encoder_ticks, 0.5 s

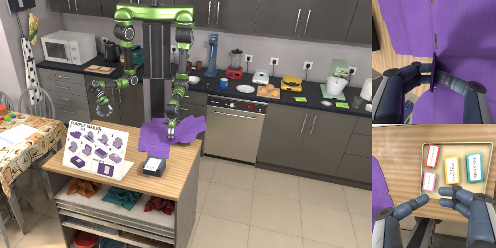R joints 41 -10 113 52 -110 67, 399 -342 151, 32 7 -94, -15 -98 -13, 16, tips 0 -17 130, 12 16 131, -12 16 131. L joints -10 5 85 -2 -106 2, 514 155 48, 41 -2 -91, -90 15 -41, 0, tips 0 7 128, 12 -8 130, -12 -7 130. Torso joints 827. Base. Camera 2263 232 1249, -85 1 -52, -1 100 4
2519,1933,3336,2640,801,2815,16,0,-17,130,12,16,131,-12,16,131,1933,2102,3019,2024,842,2067,0,0,7,128,12,-8,130,-12,-7,130,827,0,0,2048

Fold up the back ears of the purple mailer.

2519,1932,3337,2640,801,2815,16,0,-17,130,12,16,131,-12,16,131,1867,2157,2950,1935,873,1878,0,0,-4,121,12,4,123,-12,2,124,827,0,0,2048
